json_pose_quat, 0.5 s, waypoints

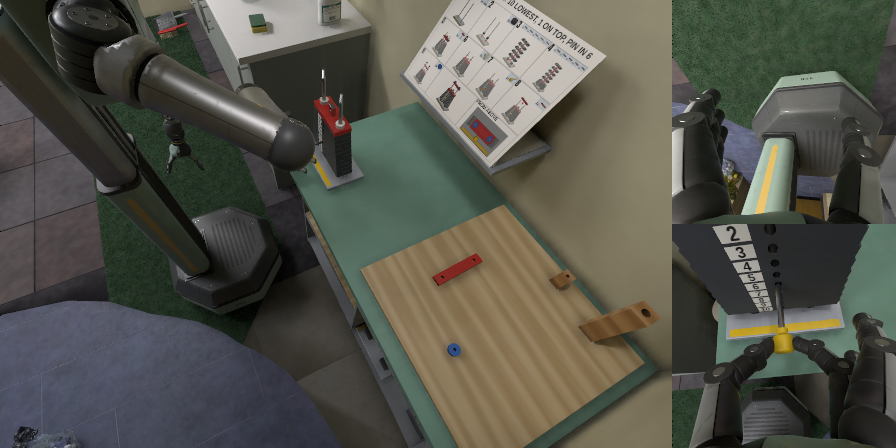R 422 -160 937, 70 0 -71, 0 -100 0, 16, tips 0 -18 144, 23 79 145, 0 15 146, -23 78 145. L -21 363 472, -17 -12 -98, 96 -25 -14, 126, tips 0 76 145, 23 -74 147, 0 -74 147, -23 -74 147. Base. Camera 227 -877 1701, 22 46 -86, 92 -40 2
{"right": {"position": [0.422, -0.160, 0.937], "rotation": [0.000, -0.925, 0.000, -0.380], "gripper": 0.016, "thumb": [0.000, -0.018, 0.144], "index": [0.023, 0.079, 0.145], "middle": [0.000, 0.015, 0.146], "ring": [-0.023, 0.078, 0.145]}, "left": {"position": [-0.021, 0.363, 0.472], "rotation": [0.004, -0.783, -0.613, 0.105], "gripper": 0.126, "thumb": [0.000, 0.076, 0.145], "index": [0.023, -0.074, 0.147], "middle": [0.000, -0.074, 0.147], "ring": [-0.023, -0.074, 0.147]}, "base": [0.000, 0.000, 0.000]}

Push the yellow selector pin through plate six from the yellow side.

{"right": {"position": [0.444, -0.159, 0.936], "gripper": 0.001, "thumb": [0.000, 0.004, 0.134], "middle": [0.000, -0.018, 0.127]}}
